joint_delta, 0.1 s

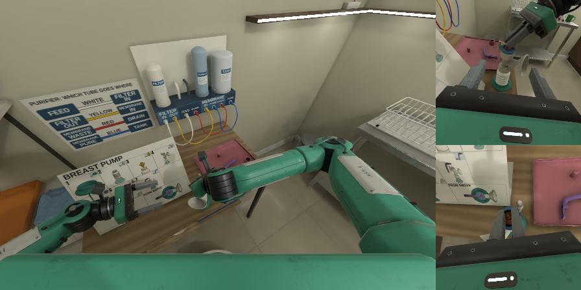R joints 70 20 -96 129 -151 78 73, 424 79 978, 49 43 -76, 66 -75 0, 12. L joints -41 65 6 135 -44 26 -92, 359 221 999, 42 -88 -20, -90 -43 0, 80. Torso joints 706. Base. Camera 133 2 1497, 68 0 -73, 0 -100 0

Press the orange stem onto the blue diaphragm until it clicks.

R496500497499495499501489 B500500500
